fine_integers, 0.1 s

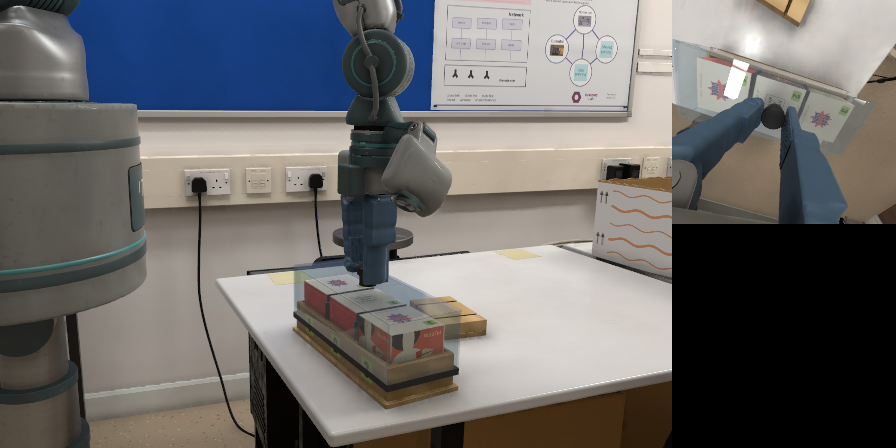R 442 -263 117, -1 0 -100, 17 -99 -1, 26. Camera 184 -911 318, 30 93 -20, 95 -31 0
44157,-26309,11696,-31253,-2683,148,2621

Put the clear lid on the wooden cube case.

44090,-26240,11256,-31250,-2676,139,0
